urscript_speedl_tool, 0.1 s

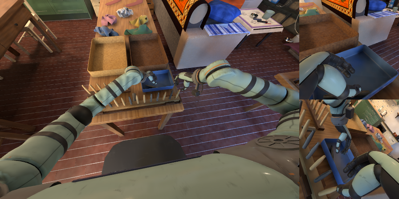R 167 428 301, 0 100 0, -59 0 81, 26, tips 13 20 104, 20 59 106, 5 58 105. L 49 522 406, 66 74 -12, 2 -17 -98, 26, tips 13 -21 104, 20 -59 106, 5 -59 106. Base. Camera 594, 2 89 46, 100 -2 0

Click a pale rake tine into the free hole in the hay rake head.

speedl(in_tool([0.000, 0.000, 0.000, 0.00, 0.00, 0.00]), a=5) # right
rq_move(173) # right
set_thumb([0.000, 0.000, 0.000]) # right
set_index([0.000, 0.000, 0.000]) # right
set_middle([0.000, 0.000, 0.000]) # right
speedl(in_tool([0.045, 0.028, -0.100, 0.03, -0.19, 0.09]), a=5) # left
rq_move(174) # left
set_thumb([0.000, 0.000, 0.000]) # left
set_index([0.000, 0.000, 0.000]) # left
set_middle([0.000, 0.000, 0.000]) # left
set_base([0.000, 0.000, 0.00])
